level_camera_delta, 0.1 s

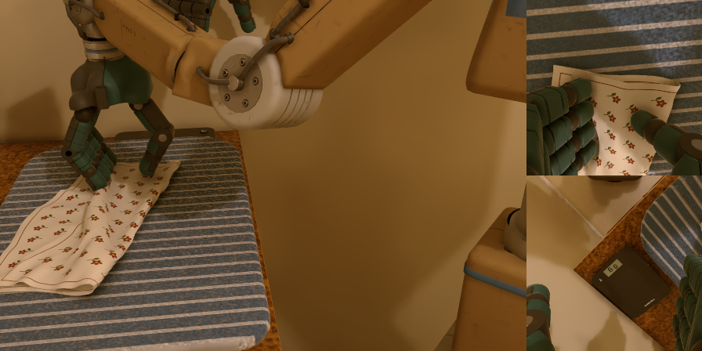R -94 249 1072, 0 100 0, -62 0 -78, 156, tips 0 -96 181, 43 93 184, 14 93 184, -14 93 184, -43 93 184. L -228 404 820, 3 100 0, 100 -3 4, 44, tips 0 34 178, 43 -36 183, 14 -36 183, -14 -36 183, -43 -36 183. Camera 515, -1 46 89, 100 1 0

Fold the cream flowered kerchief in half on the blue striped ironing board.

R500500500 L501502500500500504502t500509502i500496501m500496501r500496501l500496501
